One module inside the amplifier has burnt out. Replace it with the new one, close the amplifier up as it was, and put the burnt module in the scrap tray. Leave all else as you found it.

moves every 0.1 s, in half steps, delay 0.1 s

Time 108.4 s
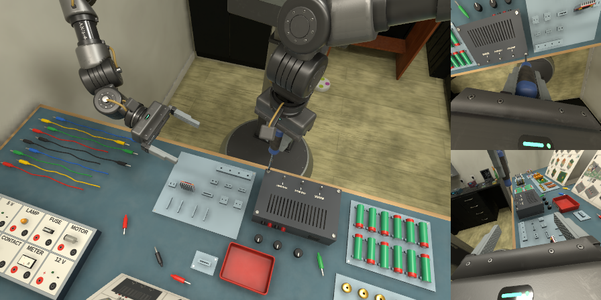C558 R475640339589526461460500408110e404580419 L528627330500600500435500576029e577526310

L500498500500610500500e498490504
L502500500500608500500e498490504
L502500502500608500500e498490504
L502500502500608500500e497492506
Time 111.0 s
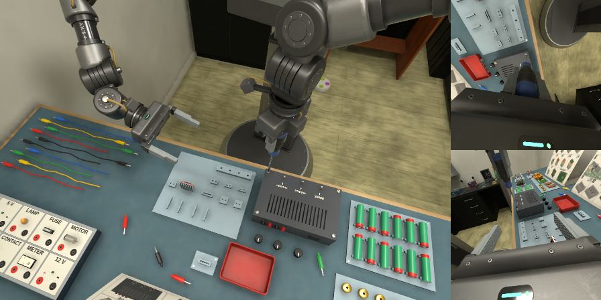C558 R475640340589526461460500408110e404580419 L528628330500600500567500574029e575524312

L502502500500390500500e505512493
L502502500500388500500e505512493
L500502500500392500500e503512492
L500502500500390500500e503510494
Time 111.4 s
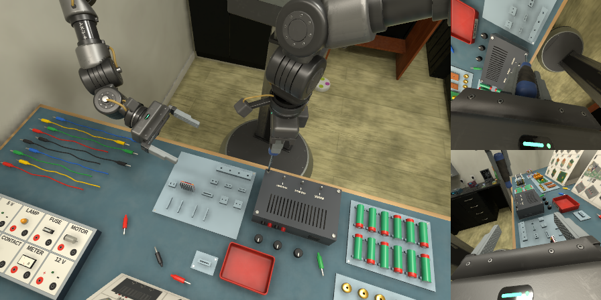C558 R475640340589526461460500408110e404580420 L528628330500600500499500600029e576525311

L500502500500390500500e505510495
L500502500500390500500e505510495
L502502500500390500500e505510495
L502502500500390500500e505510493
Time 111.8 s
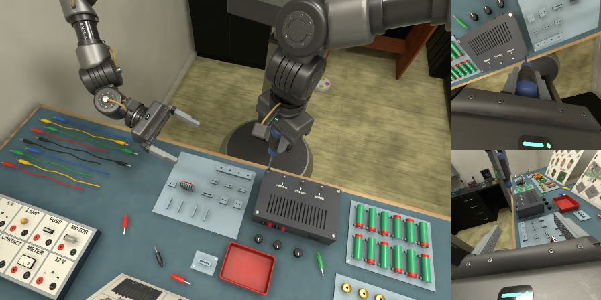C558 R475640340589526461460500408110e404580420 L528628330500600500432500574029e577527310

L502502500500392500500e503510494
L500502500500390500500e501510494
L500502500500392500500e502510496
L500502502500390500500e503510494
